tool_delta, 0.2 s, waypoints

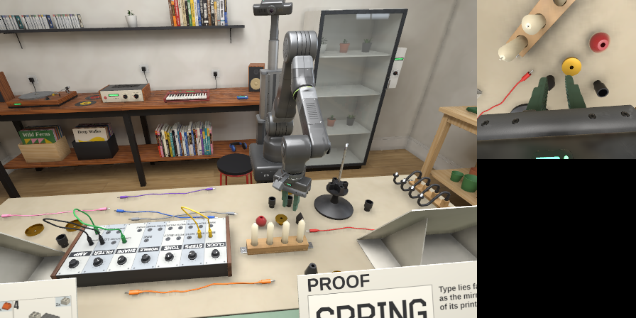R 166 550 656, 4 100 7, -83 0 56, 26. Base. Camera 668, -1 49 87, 100 2 0

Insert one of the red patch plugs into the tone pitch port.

R501502500500501499500 B500506500
